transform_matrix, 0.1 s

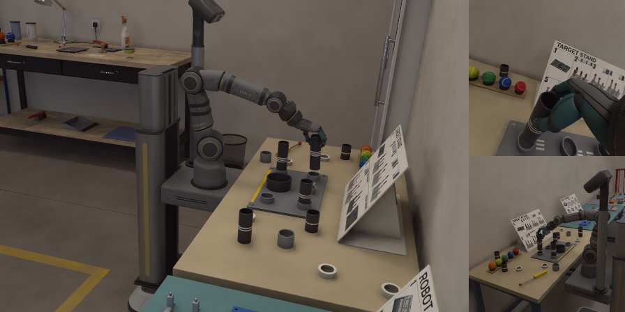R 459 28 156, 27 36 -89, 94 -31 16, 33, tips 11 15 104, 18 60 105, 3 62 106. Base. Camera 594 -1607 701, -25 90 -36, 96 28 5
matrix: 0.224 0.936 0.273 0.459 0.880 -0.314 0.356 0.028 0.419 0.160 -0.894 0.156; gripper: 0.033; thumb: 0.011 0.015 0.104; index: 0.018 0.060 0.105; middle: 0.003 0.062 0.106
base: 0.000 0.000 0.000

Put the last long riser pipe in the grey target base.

matrix: 0.224 0.936 0.272 0.459 0.880 -0.314 0.356 0.028 0.419 0.160 -0.894 0.156; gripper: 0.018; thumb: 0.012 0.032 0.101; index: 0.018 0.050 0.103; middle: 0.004 0.054 0.103
